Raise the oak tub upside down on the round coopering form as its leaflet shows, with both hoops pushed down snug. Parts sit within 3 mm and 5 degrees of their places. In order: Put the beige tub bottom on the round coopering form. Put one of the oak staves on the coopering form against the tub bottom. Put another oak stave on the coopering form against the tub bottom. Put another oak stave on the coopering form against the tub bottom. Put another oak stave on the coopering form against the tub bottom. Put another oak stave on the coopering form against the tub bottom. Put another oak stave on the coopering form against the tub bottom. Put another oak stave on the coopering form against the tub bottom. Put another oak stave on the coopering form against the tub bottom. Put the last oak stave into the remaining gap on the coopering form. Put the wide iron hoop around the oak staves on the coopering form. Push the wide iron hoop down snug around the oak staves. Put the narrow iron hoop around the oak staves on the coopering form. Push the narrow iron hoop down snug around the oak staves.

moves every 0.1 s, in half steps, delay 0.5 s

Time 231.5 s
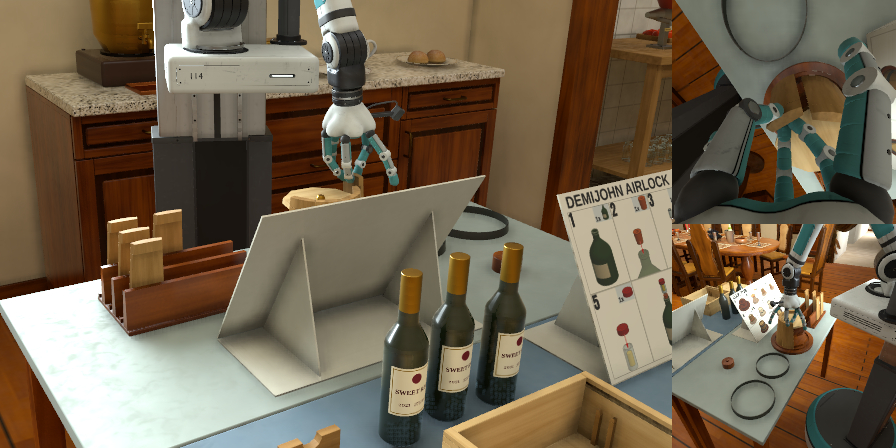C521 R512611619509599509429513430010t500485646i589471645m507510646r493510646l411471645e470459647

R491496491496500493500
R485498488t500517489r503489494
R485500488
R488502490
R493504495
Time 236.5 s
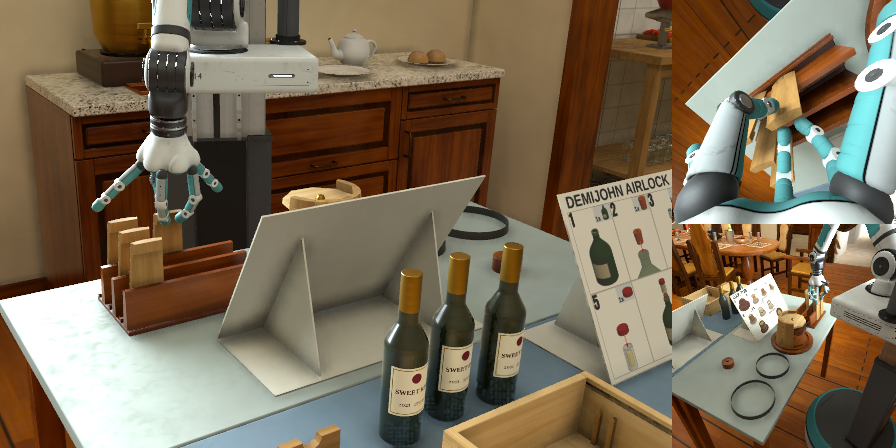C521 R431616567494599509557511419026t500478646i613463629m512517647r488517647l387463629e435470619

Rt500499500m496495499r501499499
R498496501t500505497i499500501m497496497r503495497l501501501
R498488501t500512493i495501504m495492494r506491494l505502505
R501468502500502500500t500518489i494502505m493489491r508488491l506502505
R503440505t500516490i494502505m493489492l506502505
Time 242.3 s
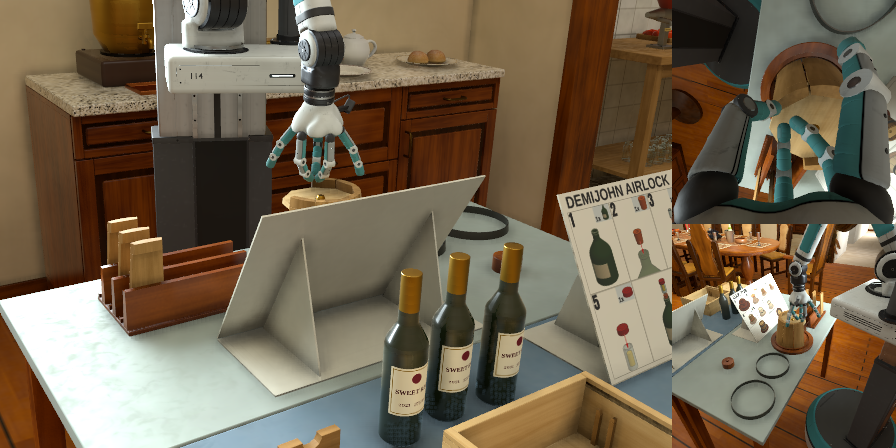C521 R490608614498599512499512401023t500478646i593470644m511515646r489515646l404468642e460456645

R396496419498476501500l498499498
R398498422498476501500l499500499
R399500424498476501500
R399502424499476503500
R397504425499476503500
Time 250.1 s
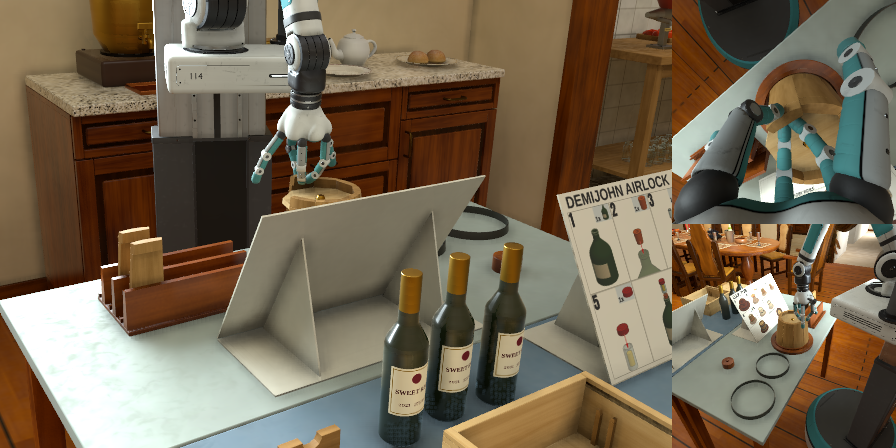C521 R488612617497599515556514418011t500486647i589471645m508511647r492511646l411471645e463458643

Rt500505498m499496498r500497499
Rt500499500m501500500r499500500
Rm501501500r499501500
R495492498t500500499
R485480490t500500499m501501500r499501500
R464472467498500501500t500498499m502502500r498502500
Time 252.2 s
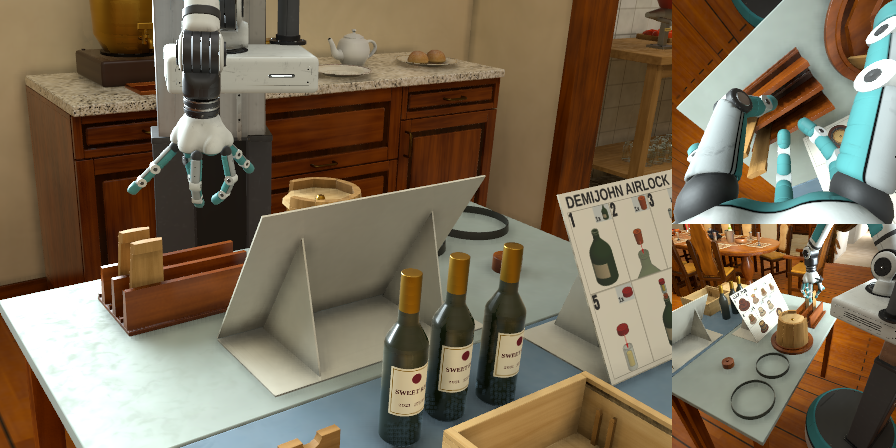C521 R441608566496599511556512418038t500473647i612463630m516522647r484522646l387463629e438467622

R481506481496500502500
R492504493
R497502499
hold
hold
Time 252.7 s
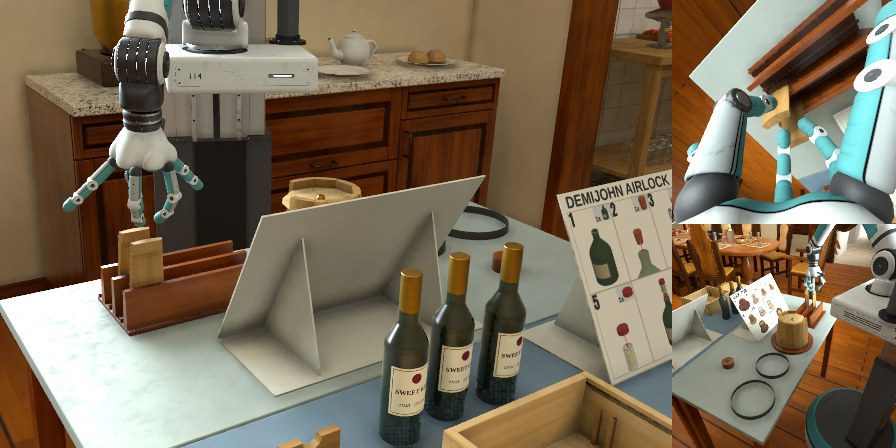C521 R424609546494599510557512418038t500473647i612463630m516522647r484522646l387463629e431476613

hold
hold
hold
R502498504
hold
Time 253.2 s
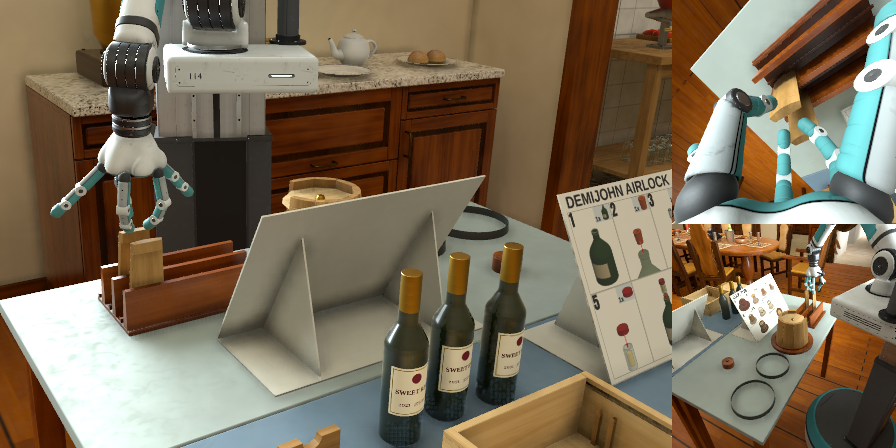C521 R422610544494599509557511418038t500473647i612463630m516522647r484522646l387463629e431477612

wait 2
R498512501t500504500m498497500r502497500
R498524501t500506500m497496500r503496500
R499526503t500506500m497496500
R499518503t500506500m497496500r503496500
R499510503t500506500m497496500r503496500
Rt500506500m497496500r503496500
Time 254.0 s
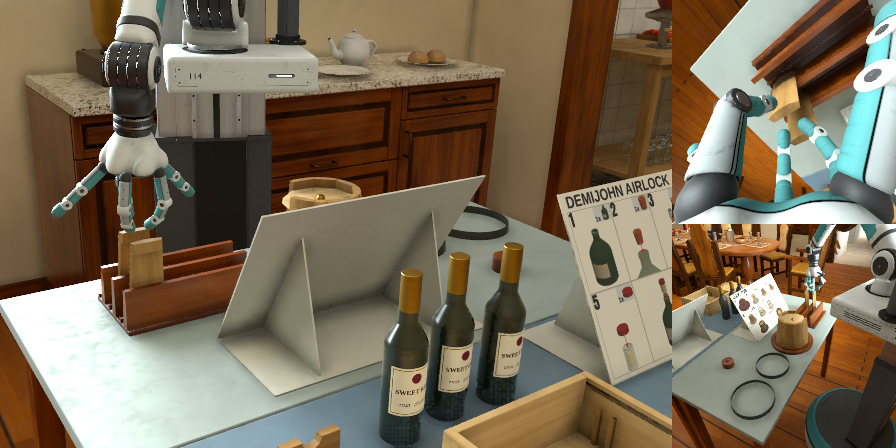C521 R422610544494599509557511418038t500473647i612463630m516522647r484522646l387463629e431477612

Rt500506500m497496500r503496500
Rt500506500m497496500r503496500
Rt500501499m497495500r503496500
Rt500505497m498497498r502497498
Rt500512493i497501503m495493495r505493495l502501502
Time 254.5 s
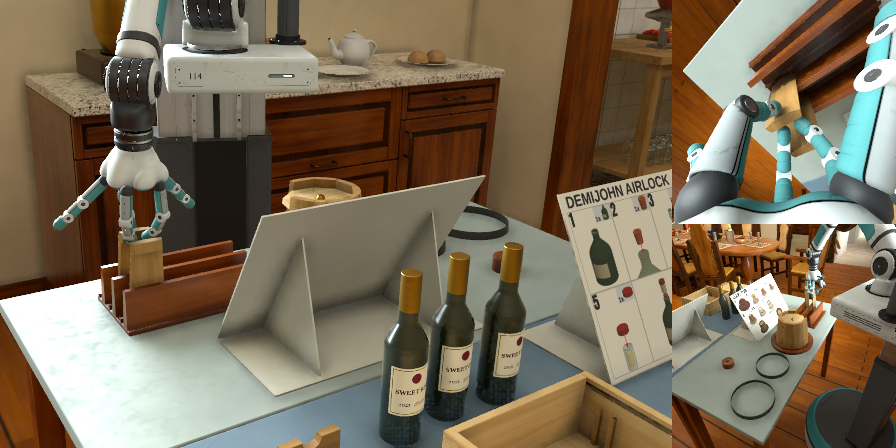C521 R422616545494599509557511418023t500482647i612463630m512516647r488517647l387463629e431480610

R500492500t500518489i494502505m493489491r507490492l505502505
R501478502t500518489i494502505m493488492r507488492l507502506
R501452502i494502505l507502506
R504428507500498500500i494502505r505488493l506502505
R515414524500494500500i494502505m494487493l506502505
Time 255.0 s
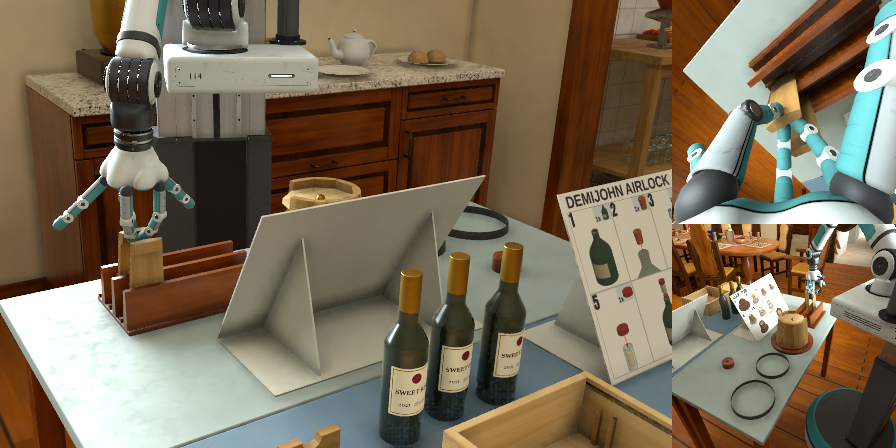C521 R422616545494599509557511418014t500486647i612463630m508513647r491513647l388463630e431480610

R531416542502488499500i494502504
R552428565502480499500
R570446585503472501500
R577464600501470502500i496501502m495487492r504487493
R577478604500468500500i495502503
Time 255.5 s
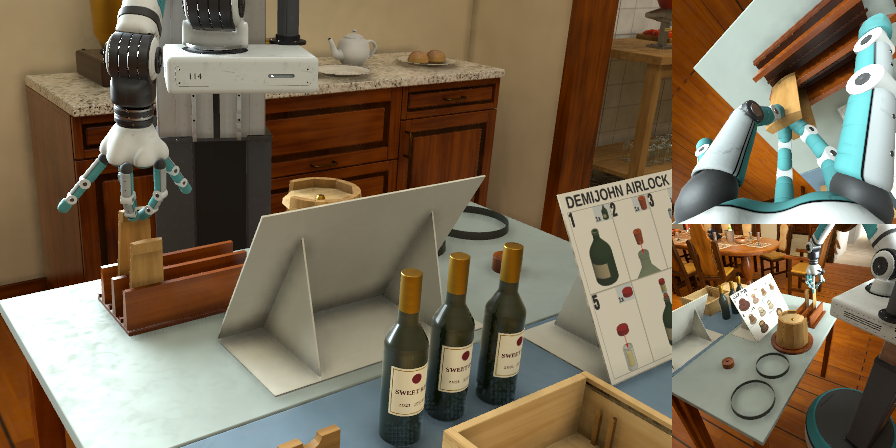C521 R423604545493599508558511419012t500488647i604466637m507513646r493513646l396466637e431475614

R576490607502468499500
R576500605503468501500i496502502m496487492l501500501
R577510604503468501500
R582518604502470499500
R582532599502470499500i497501501r503487493
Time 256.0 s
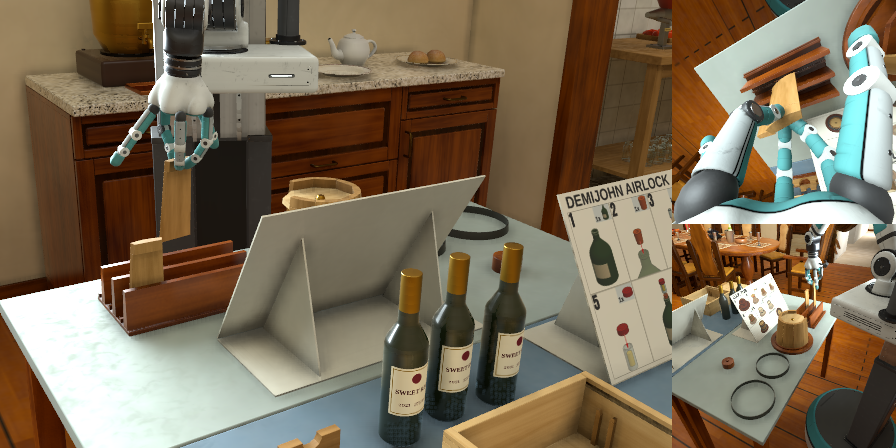C521 R440589566491599507574511434012t500487647i597468641m507512646r492512646l399467640e438458633

R580546591502472499500
R570560569502478499500m497486493
R555566545502486499500
R534560523502492499500
R516548510501496497500
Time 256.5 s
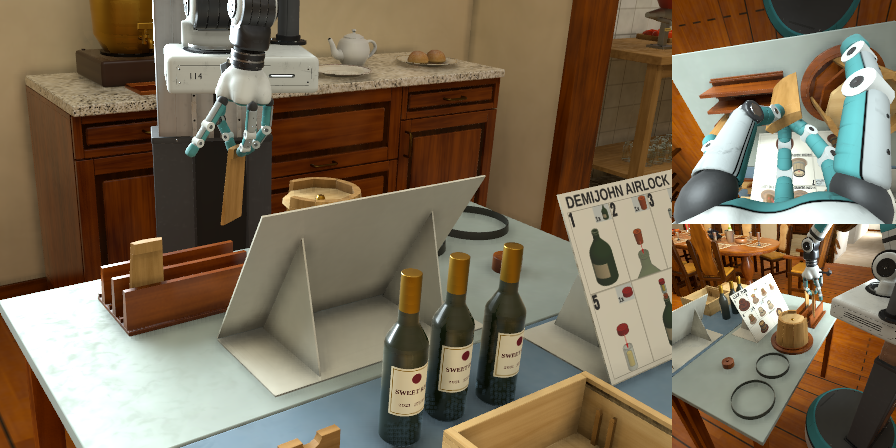C521 R461592594488599504590513458012t500487647i591471644m507512646r492512646l402468641e445451650

R506530503
R501512502
R500502500m497486493r502486493
hold
hold
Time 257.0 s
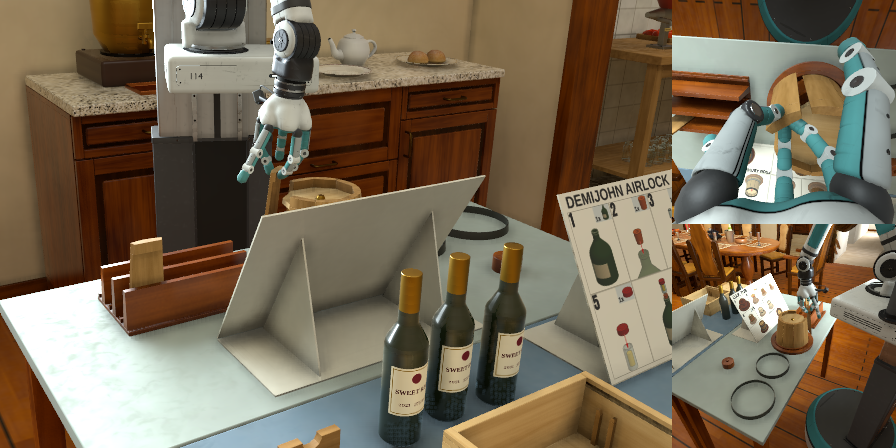C521 R477609608487599503595514473012t500487647i589471645m508512646r492512646l402468641e459456645

hold
Rm498485493
hold
R495498503
hold
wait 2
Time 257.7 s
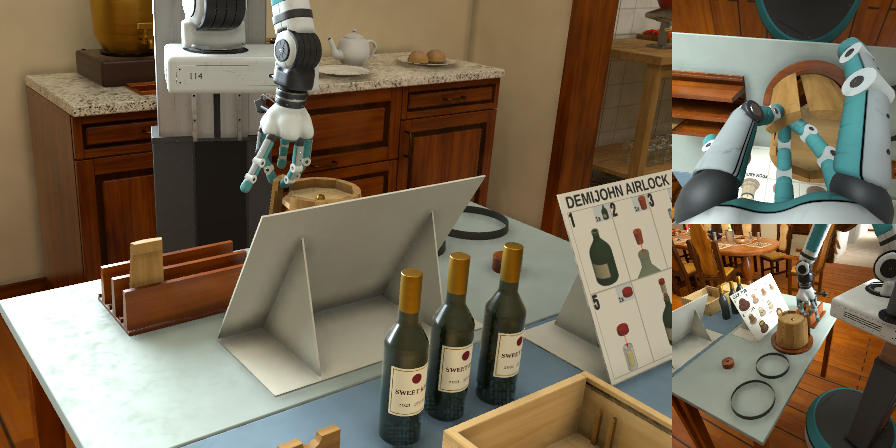C521 R477611608488599503595513473012t500487647i589471645m508512646r492512646l402468641e460457643

R502498504500502500500m499485492r501486493
R506498508501504502500
R512498505
R514498501
R513500500
R508504498t500518489m499486493r500486494
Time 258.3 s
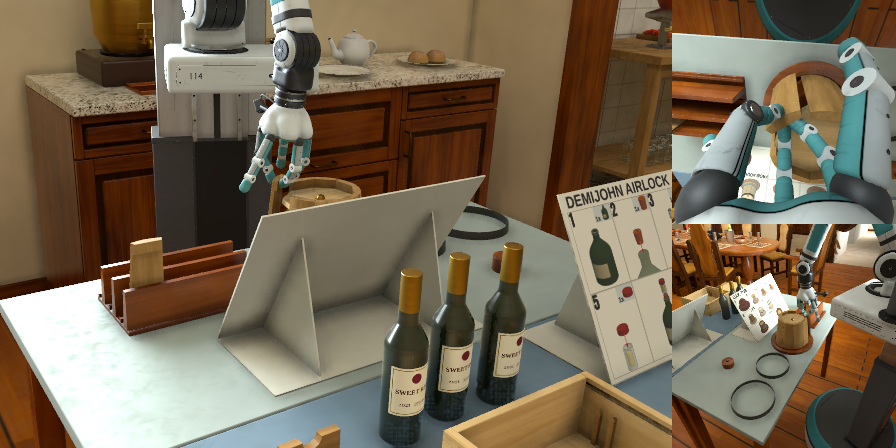C521 R477611608488599503595513473012t500487647i589471645m508512646r492512646l402468641e460457643

R504508500
R501512502
R496512502
R496512502
hold
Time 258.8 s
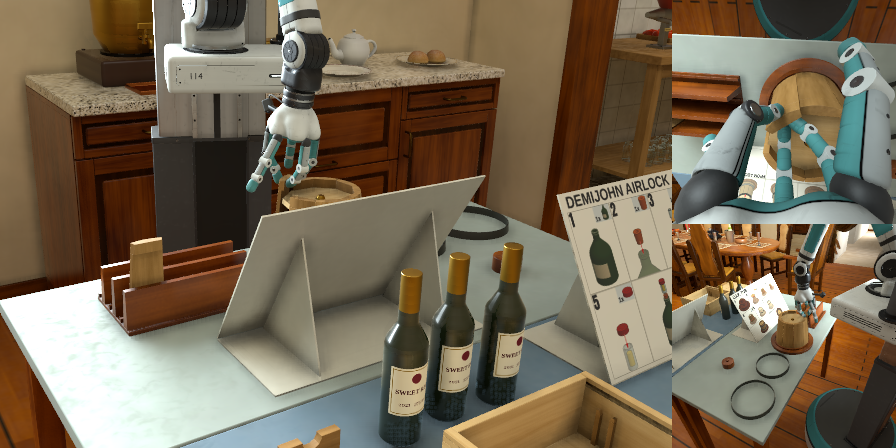C521 R481611608487599504595514472011t500487647i589471645m508511646r492511645l402468641e462458643

hold
hold
R496502502t500514492m500490495r499490496l499500499
Rt500505498m500496499r500496499
Rt500499500m501500500r500501500l499500500
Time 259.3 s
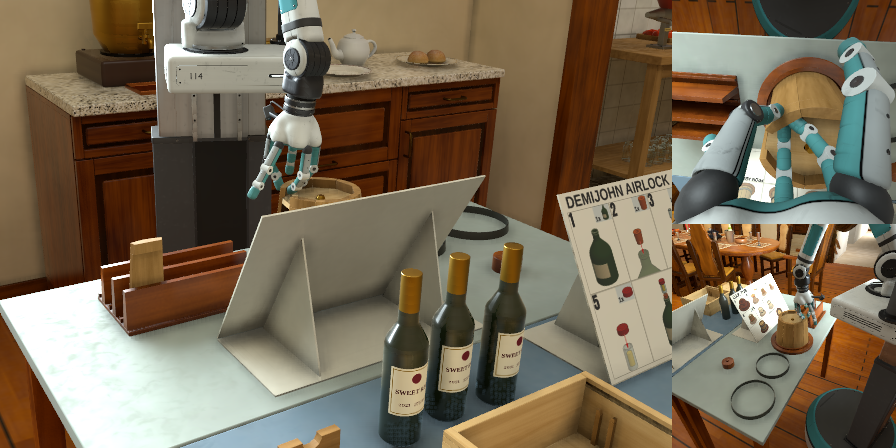C521 R481614608487599504595514472011t500486647i589471645m508511646r492511646l402468641e464460641

R496500502
R496490502m501501500r499501500
R495476498t500500499
R483468480499506498500t500498499m502502500r497502500
R466470457499512498500t500492499i508497496m505506500r494506500l495498497
R449478429500518500500t500490499i513495492m506508500r493509500l490497493
R438488408500524500500t500491500i513495492m506508501l490497492
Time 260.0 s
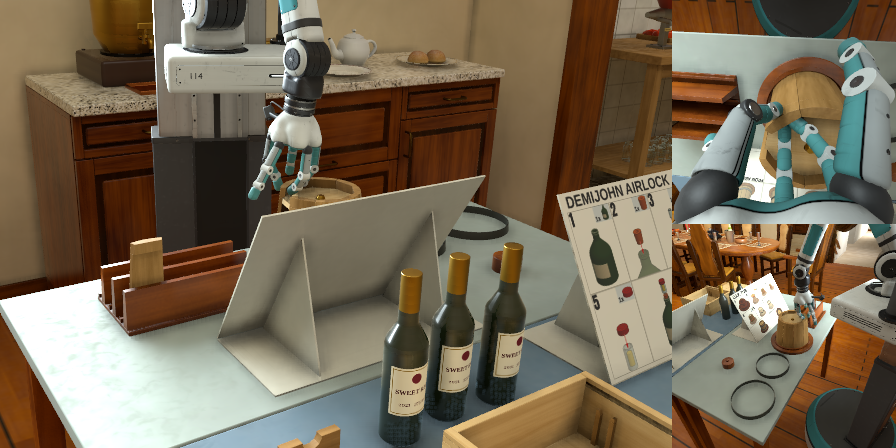C521 R481614608487599504595514472015t500484648i589471645m509512646r492513646l403468642e463459641

R430496397500528500500i513496491m503505501r497504501
R424498395500528500500t500498500i509497493l493498494
R421500397498526501500i508498494l493498494
R421498397497526499500i505498496l496499497
R423498396497528499500i504499497l497499497
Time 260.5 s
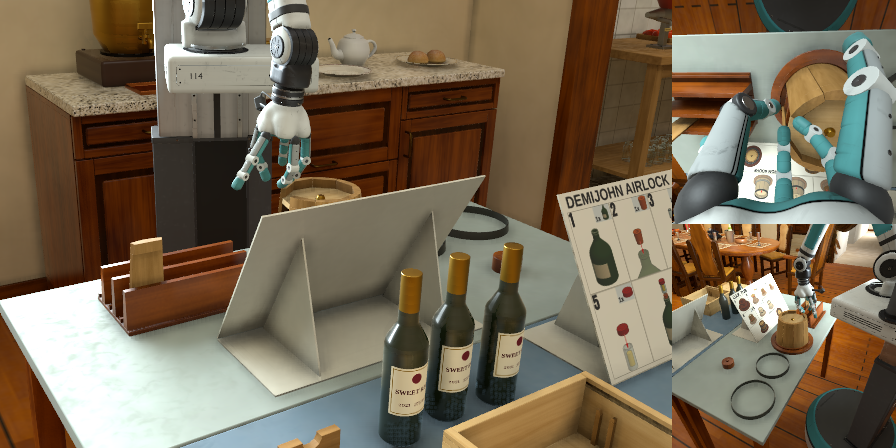C521 R475608599488599505592513464028t500477646i595469642m513517646r487518646l397467638e457458641

R424500395498528501500
R426502394498526501500
R428504398498526501500
R435504410498524501500
R445506425497520499500
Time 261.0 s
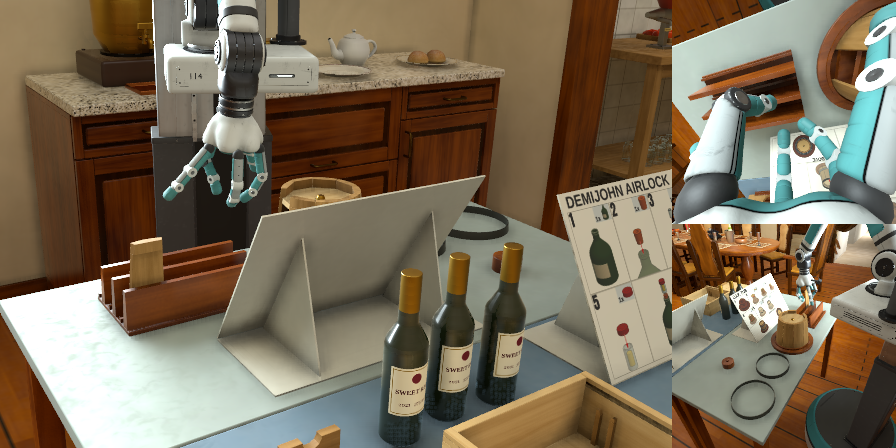C521 R455608571491599508580512442038t500473646i611464631m516522647r484522647l389464631e447464626

R461506444496514500500
R473506462498510501500
R485504481
R494504492498502501500
R499502498
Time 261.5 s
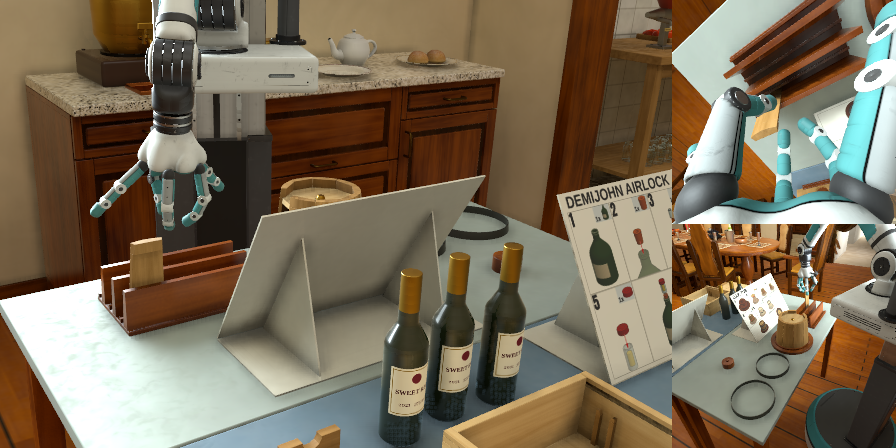C521 R436609543493599510563512424038t500473646i613464629m516522647r484522647l387464629e437477612

hold
hold
hold
hold
hold
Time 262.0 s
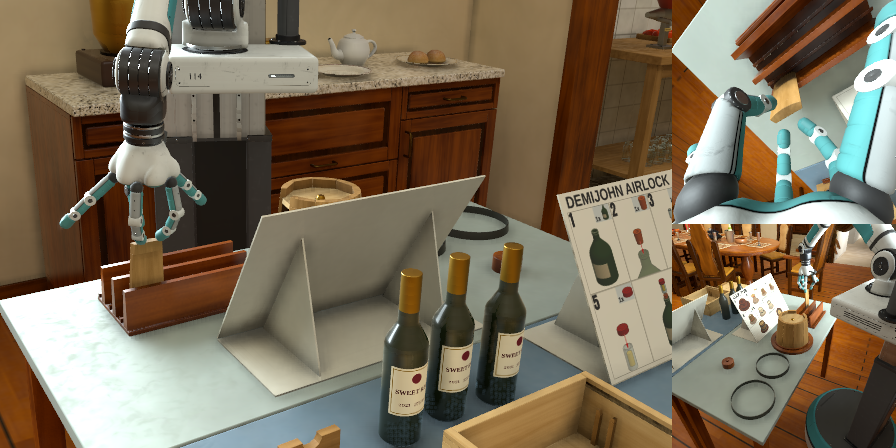C521 R430611533494599509557511418038t500473646i613464629m516522647r484522647l387464629e434484607

R502498504
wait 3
R498512501t500503500m498497500r502497500
R498524501t500504500m497495500r503496500
R499524503t500504500r503496500
R499516503t500504500m497495499r503495499
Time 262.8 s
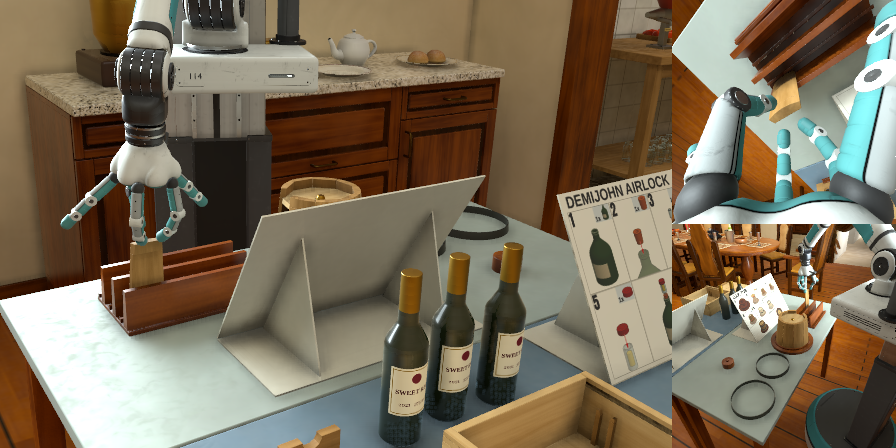C521 R430611533494599509557511418038t500473646i613464629m516522647r484522647l387464629e434484607

R499510503t500504501m497495500r503495500
Rt500504500m497496500r503496500
Rt500505500m497496500r503496500
Rt500506500m496495500r504496500
Rt500505500r503496500
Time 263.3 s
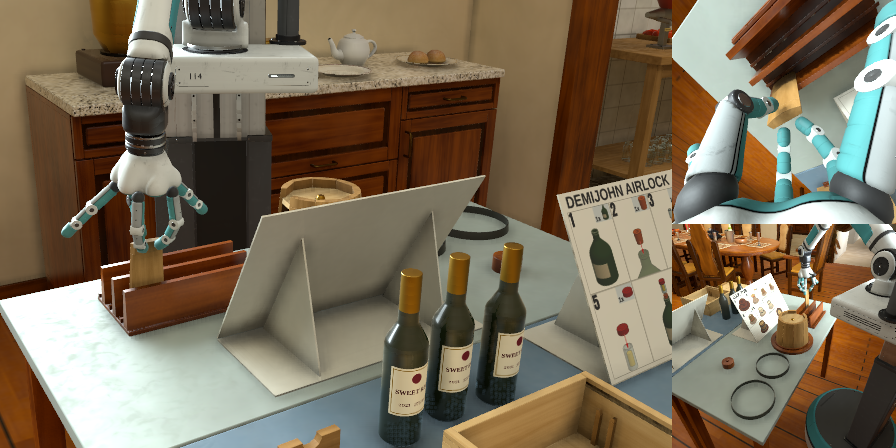C521 R430615533494599509557511418030t500476646i613464629m513518647r486519647l387464629e434486605

Rt500501500m499499500r503495500
Rt500504498m498497498r502497498
R501496502t500510495i497501503m495492495r504494495l504501503
R501488502t500516491i494502505m492488492r507490492l506502505
R499470503t500517489i494502505m492487491r508488491l506502505
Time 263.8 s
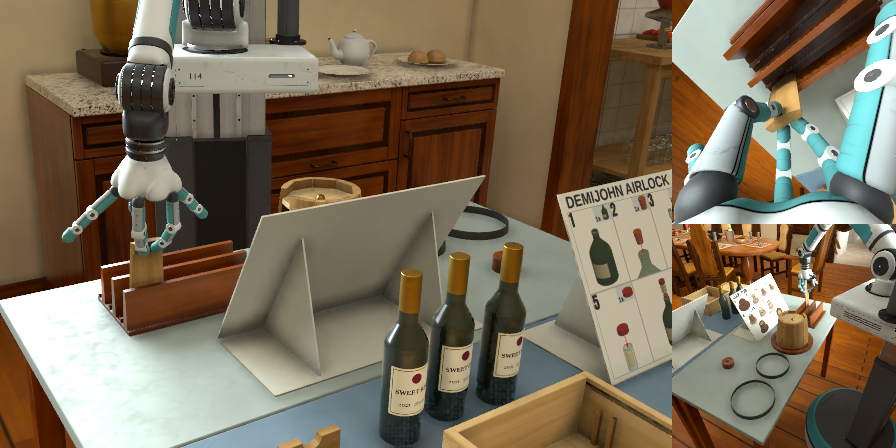C521 R430616533494599509557511418016t500483647i613464629m509512647r491513647l387464629e434487605

R499444503t500517490i494502505m492487491r507488492l506502505
R505424509500494500500i494502505l506502505
R518416525500484500500i494502505l506502504
R534420548500470500500i494502504m493486491l506502504
R553436574501454502500l507502504
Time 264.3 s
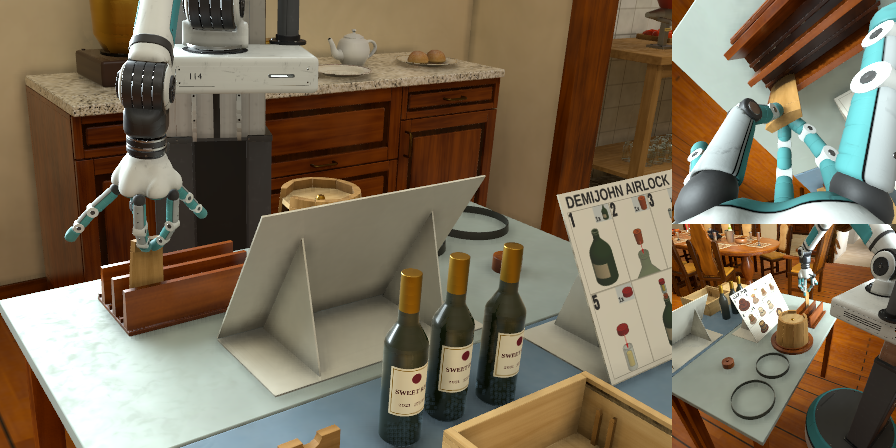C521 R430614533494599509557511418011t500485647i608465633m507511647r493511646l391465633e434487605

R565454593503440501500l507502504
R568470600503434501500i496501502l507502504
R571482601503432501500i495502503l506502503
R572492598502432499500i495502503r506488493l505502503
R570498599502432499500i495501502
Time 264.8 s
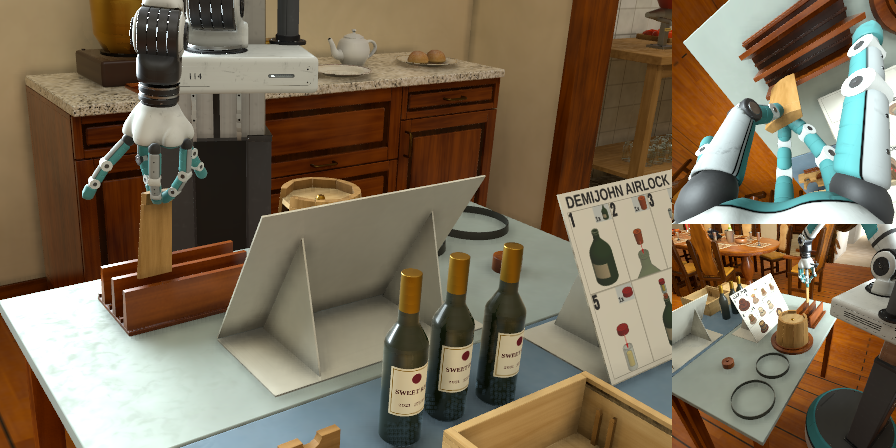C521 R435595540492599507570511429011t500486647i600468640m507511647r493511646l400468639e436473615

R569506601500434500500
R569516601501436502500i497501501m494486492
R568532595503442501500
R562548580502452499500
R548562556501466497500
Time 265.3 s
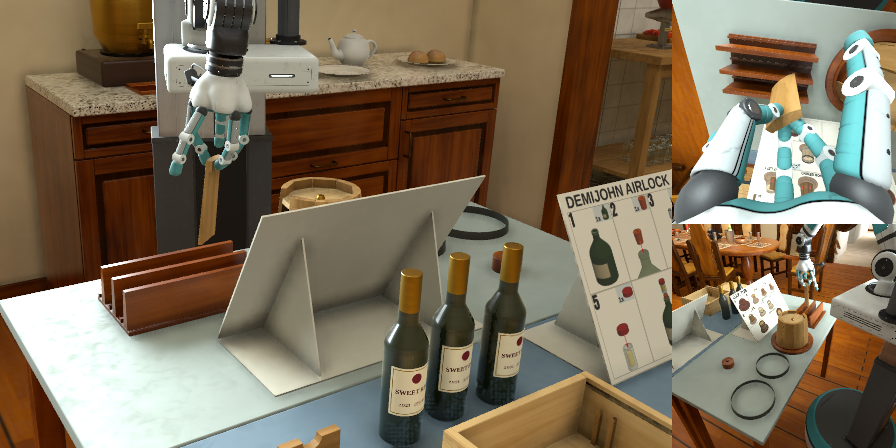C521 R455590567488599502598512484011t500486647i594470643m507511647r493511646l409471644e444458635

R532566535501480497500
R518558518
R508542507500500500500
R504522503i499500501r505488493
R501508502
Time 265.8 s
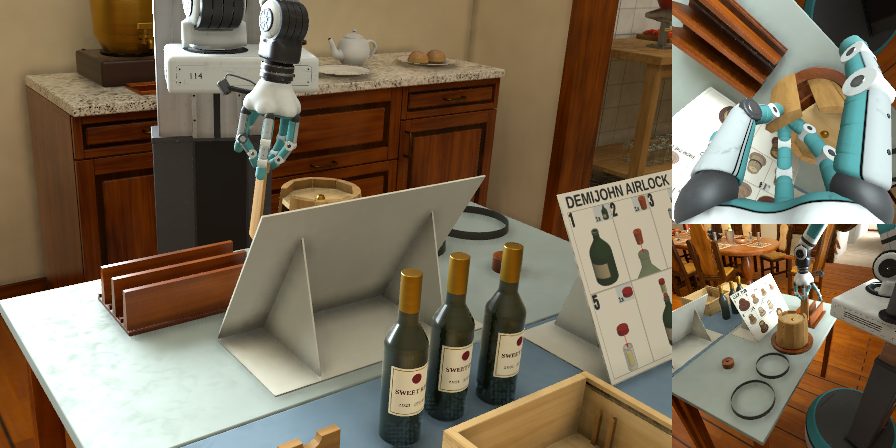C521 R474600592488599495592513538010t500485647i590471644m507510647r493510646l410471645e454454646

Rm495486492
hold
hold
hold
hold
